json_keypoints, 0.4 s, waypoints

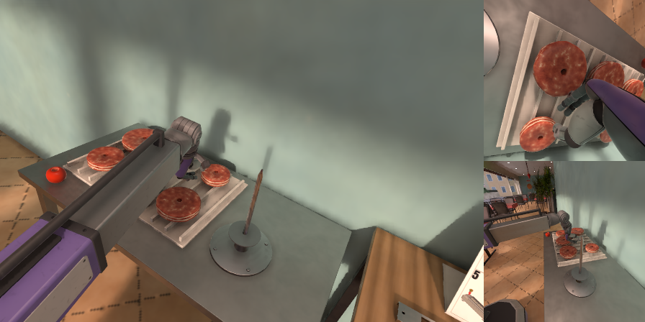R 776 414 144, 80 13 -58, -59 34 -73, 22, tips 15 29 122, 24 66 123, 6 66 123, -9 32 78, -18 32 70. Base. Camera 301 -175 725, 63 54 -56, 73 -66 17
{"arm": {"points": [679.6, 398.5, 214.4, 788.2, 407.3, 159.8, 763.4, 421.5, 129.0], "thumb": [14.9, 29.2, 122.1], "index": [23.7, 66.3, 122.9], "middle": [6.0, 66.2, 122.9], "ring": [-8.6, 31.6, 78.4], "little": [-18.0, 32.2, 70.3]}, "base": [0.0, 0.0, 0.000]}

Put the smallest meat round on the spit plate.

{"arm": {"points": [704.4, 430.4, 227.6, 806.7, 448.8, 164.0, 778.4, 464.2, 137.0], "thumb": [15.0, 29.2, 122.1], "index": [23.7, 66.6, 122.9], "middle": [5.8, 66.8, 123.0], "ring": [-8.7, 31.6, 78.0], "little": [-18.0, 32.4, 70.3]}, "base": [0.0, -0.1, 0.000]}
